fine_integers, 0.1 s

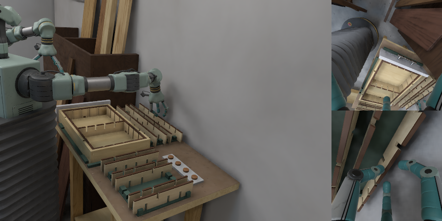R 687 -416 81, 22 -13 -97, 84 -48 25, 38, tips 0 -14 146, 29 17 146, -29 17 146. L 423 170 265, 0 0 -100, 89 45 0, 142, tips 0 109 127, 95 -55 129, -95 -55 129. Base. Camera -713 -1085 715, 85 38 -37, 44 -89 11
68742,-41620,8123,25210,14614,1879,3847,0,-1391,14622,2918,1700,14639,-2936,1720,14628,42302,17027,26507,16491,26704,-58,14210,0,10919,12702,9487,-5488,12902,-9489,-5484,12902,0,0,0

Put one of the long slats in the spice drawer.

68832,-41749,7441,25195,14624,1876,3859,0,-1382,14621,2953,1709,14647,-2949,1719,14622,42315,17011,26505,16490,26704,-62,14210,0,10930,12690,9573,-5547,12802,-9575,-5543,12802,0,1,2
